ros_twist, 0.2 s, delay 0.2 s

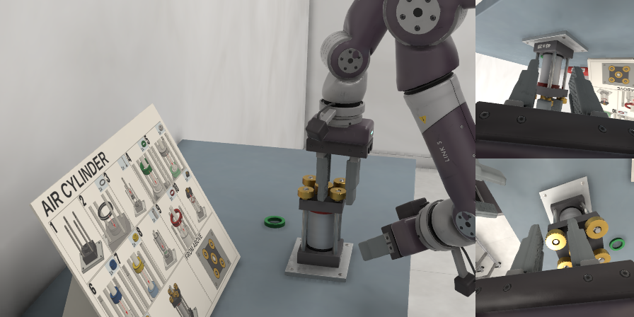R 452 22 142, 0 0 -100, 100 3 0, 34. L 367 73 88, 66 -48 -57, 59 81 0, 42. Base. Camera 173 1162 633, 34 -87 -35, -93 -37 1

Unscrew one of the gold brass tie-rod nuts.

right_twist: {linear: {x: -0.014, y: -0.012, z: -0.003}, angular: {x: -0.02, y: 0.00, z: 2.17}}
right_gripper: {position: 0.000}
left_twist: {linear: {x: 0.000, y: 0.000, z: 0.000}, angular: {x: 0.00, y: 0.00, z: 0.00}}
left_gripper: {position: 0.042}
cmd_vel: {linear: {x: 0.000, y: 0.000}, angular: {z: 0.00}}
